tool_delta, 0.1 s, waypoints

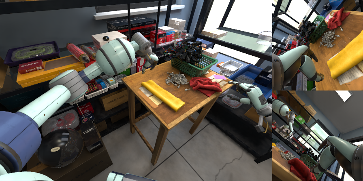R 479 398 436, -39 35 85, -26 -93 27, 41, tips 15 8 125, 15 85 126, 7 44 75, -10 40 66. L 68 372 578, -21 96 20, -77 -3 -64, 32, tips 15 -14 125, 15 -78 125, 6 -43 73, -10 -40 66. Camera 1205, 0 68 73, 100 0 0

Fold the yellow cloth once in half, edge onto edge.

R500499500500500500499t500500500i500500500m500500500r500500500 L519467545502494509501t500500500i500500500m500500500r500501500
